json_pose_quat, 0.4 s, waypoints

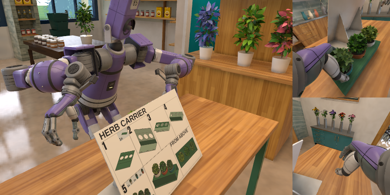R 495 -493 201, 45 -9 -89, 7 -99 13, 39, tips 15 20 124, 21 74 125, 4 74 125, -13 75 121. L 419 40 83, -17 -36 -92, -90 44 0, 72, tips 16 -6 124, 24 -92 125, 6 -93 125, -10 -44 55. Base. Camera 1073 -724 588, -65 64 -40, 70 71 1
{"right": {"position": [0.495, -0.493, 0.201], "rotation": [0.058, 0.971, 0.050, 0.228], "gripper": 0.039, "thumb": [0.015, 0.020, 0.124], "index": [0.021, 0.074, 0.125], "middle": [0.004, 0.074, 0.125], "ring": [-0.013, 0.075, 0.121]}, "left": {"position": [0.419, 0.040, 0.083], "rotation": [0.173, 0.518, -0.830, 0.109], "gripper": 0.072, "thumb": [0.016, -0.006, 0.124], "index": [0.024, -0.092, 0.125], "middle": [0.006, -0.093, 0.125], "ring": [-0.010, -0.044, 0.055]}, "base": [0.000, 0.000, 0.000]}

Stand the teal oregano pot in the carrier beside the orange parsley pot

{"right": {"position": [0.494, -0.493, 0.202], "thumb": [0.016, 0.020, 0.125], "index": [0.021, 0.075, 0.125], "middle": [0.004, 0.073, 0.126]}, "left": {"position": [0.426, 0.047, 0.123], "rotation": [0.174, 0.523, -0.828, 0.108], "gripper": 0.090, "thumb": [0.016, 0.007, 0.124], "index": [0.023, -0.102, 0.125], "middle": [0.006, -0.104, 0.125], "ring": [-0.010, -0.042, 0.060]}}
